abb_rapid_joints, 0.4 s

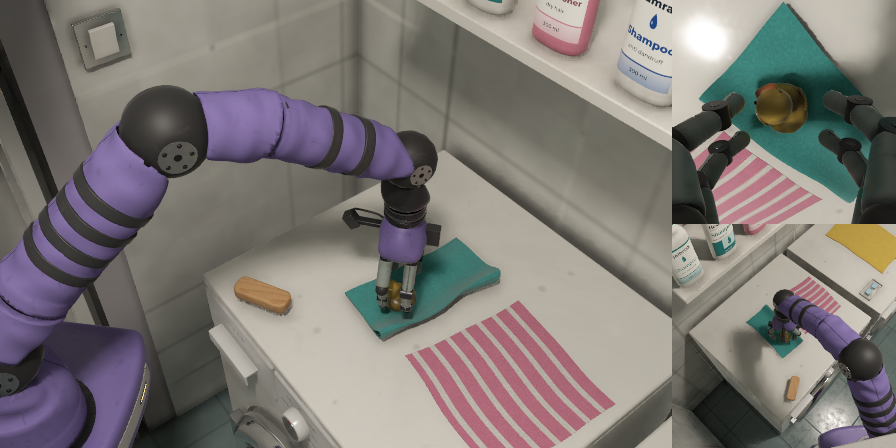R joints -30 39 2 83 -2 58 -52, 542 292 58, 0 0 -100, 10 99 0, 62, tips 19 -39 146, 18 39 147, -18 38 146, -18 -39 147. Torso joints 491. Camera 570 -466 941, -12 70 -71, 99 15 -2
MoveAbsJ [-29.7,39.3,2.4,82.7,-1.9,58.0,-51.5], vmax, fine, tool0;
g_MoveTo 62.0;
Set_thumb [18.7,-38.8,146.2];
Set_index [18.4,39.2,146.9];
Set_middle [-18.4,38.4,146.1];
Set_ring [-18.4,-39.1,146.8];
Set_torso [490.8];

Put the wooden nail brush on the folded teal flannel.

MoveAbsJ [-32.9,27.5,2.3,95.0,-1.4,57.7,-43.9], vmax, fine, tool0;
g_MoveTo 62.1;
Set_thumb [18.7,-39.0,146.2];
Set_index [18.4,39.1,146.9];
Set_middle [-18.4,38.7,146.1];
